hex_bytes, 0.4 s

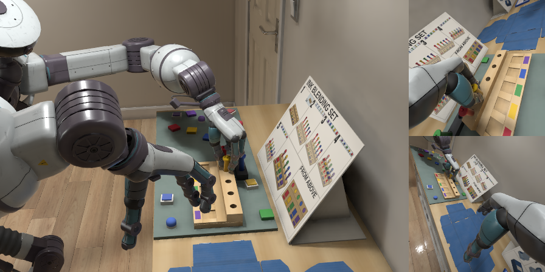R -76 472 596, 0 100 0, 74 0 68, 119, tips 21 -14 152, 30 130 154, 6 130 155. L 46 690 1112, 1 100 -4, -79 3 61, 3, tips 22 -41 153, 25 -72 155, 9 -56 78. Base. Camera 763, -1 48 88, 100 3 0

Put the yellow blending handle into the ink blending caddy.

800800800800800800000800800800800800800800800800800800800800800800F4E7F485B8147F779E816800800800800800800
